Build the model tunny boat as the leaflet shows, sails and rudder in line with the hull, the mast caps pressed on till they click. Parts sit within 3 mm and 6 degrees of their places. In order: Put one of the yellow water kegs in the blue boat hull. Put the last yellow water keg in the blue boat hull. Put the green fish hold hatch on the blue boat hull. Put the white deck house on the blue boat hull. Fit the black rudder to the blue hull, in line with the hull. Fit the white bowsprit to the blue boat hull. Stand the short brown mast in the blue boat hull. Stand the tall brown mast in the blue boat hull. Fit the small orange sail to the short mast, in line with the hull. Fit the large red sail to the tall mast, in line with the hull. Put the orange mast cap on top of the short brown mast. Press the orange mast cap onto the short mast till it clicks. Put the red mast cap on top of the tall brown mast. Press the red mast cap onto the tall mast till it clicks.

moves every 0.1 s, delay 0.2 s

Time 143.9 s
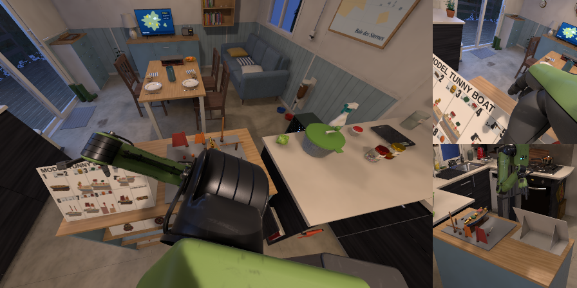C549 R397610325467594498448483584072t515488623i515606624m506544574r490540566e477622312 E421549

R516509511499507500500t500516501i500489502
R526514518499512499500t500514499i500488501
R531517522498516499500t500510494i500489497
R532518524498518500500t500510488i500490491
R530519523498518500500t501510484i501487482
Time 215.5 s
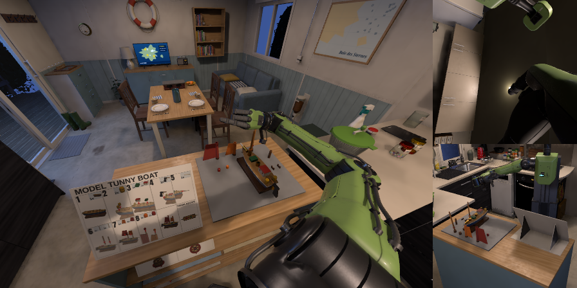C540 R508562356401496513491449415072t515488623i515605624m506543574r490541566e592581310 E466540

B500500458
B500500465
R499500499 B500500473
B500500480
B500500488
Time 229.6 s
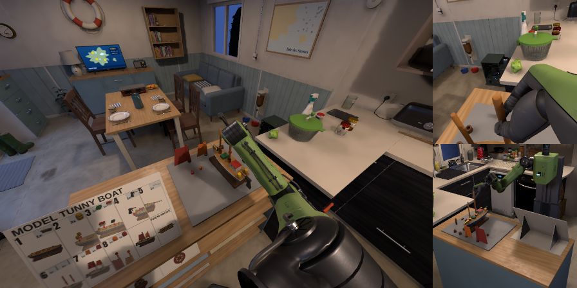C540 R519604388467576555585498553000t515535624i516556625m507545563r489543555e559613312 E466540

R500504500
R500504500500499500500
R500506499
R500500500500500500500
hold
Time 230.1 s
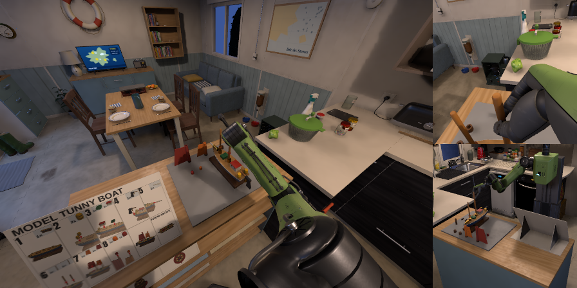C540 R519605389466576556585499553000t516535624i516556625m507545563r489543555e560614311 E466540

hold
hold
hold
hold
hold
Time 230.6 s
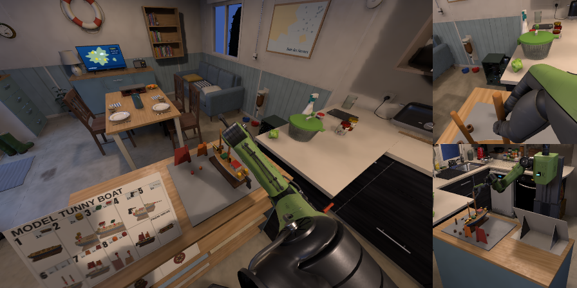C540 R519605388466576556585498553000t517535624i516556625m507545563r489543555e560613311 E466540

R500498500499500500500
R500496500499500499500t501517494
R500497500501498498500
R500499499502495496500
R501501499501496496500
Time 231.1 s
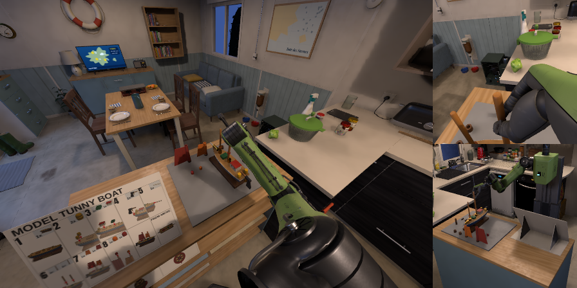C540 R519604388467577555585498553000t517535624i516556625m507545563r489543555e559613311 E466540

R501502499501498498500
R500504500
R499504500500499500500
R499505500
R500507500
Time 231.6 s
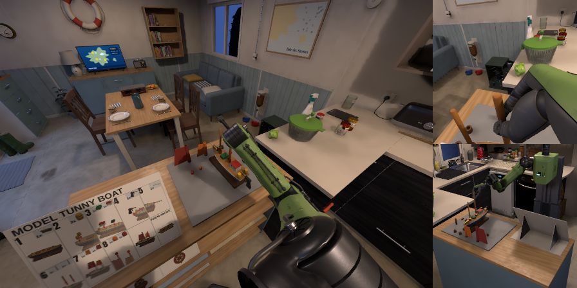C540 R519605388467577555582494557000t516535624i516556625m507545563r489543555e561613310 E466540

R500500501
R500499501
Rt500511496
hold
hold
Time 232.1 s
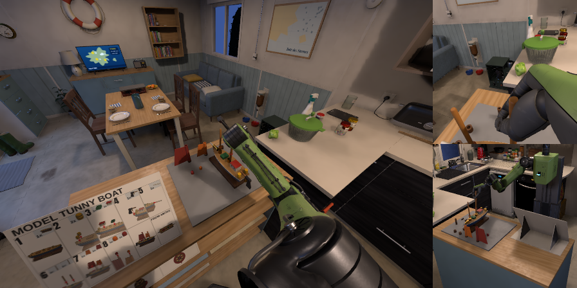C540 R519605388467577555581494558000t517540623i517550623m507545563r489543555e561613310 E466540

Ri502489496
hold
Rt499496502i499506502m500500502r501499503
Rt498500502i499501502m499499511r501497511
R501500500500501501500t499501501
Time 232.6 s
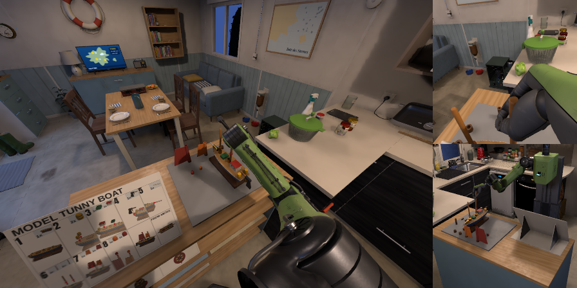C540 R519605388467577555581494558000t516540623i518550624m507545563r489543555e561613310 E466540

R502500501499503501500t499505500i500497500
R504500501499504502500t500506498i501493498m500500502r500500501
R504500502499505502500t501513496i502487495m500500498r500500497
R504500501499505503500t502518493i503481492m501500497
R504500501499506503500t502515494i503485494m500500497r500500497
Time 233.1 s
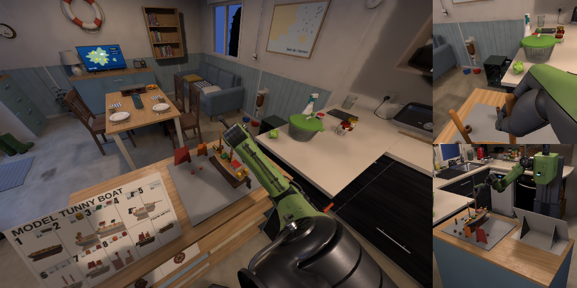C540 R520605388467577555583496555000t515540625i516552626m506544574r490540566e561613310 E466540

R504500501498506503500t501510497i501491497m500500497r500500497
R504500501498506503500t501507498i499492497m500500497
R503500501499505502500i498492497m500500497r500500497
R503500500499503501500t501509497i500491497m500500497r500500497
Rt501510497i501491497m500500497
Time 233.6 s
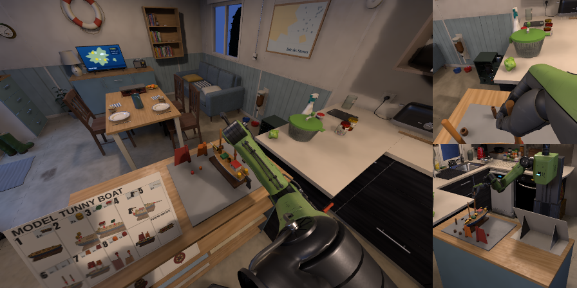C540 R522605389469577556589502547000t515541624i518551626m506544569r490540561e560612312 E466540

Rt501507498i500496498m500501499r500501499
Rt501508498i501495498m500500501r500501501
Rt501505499i500498499m500500503r500501503
Rt502513496i502490496m500500501r500500501
R500502500t502514496i502489496m500501498r500501499
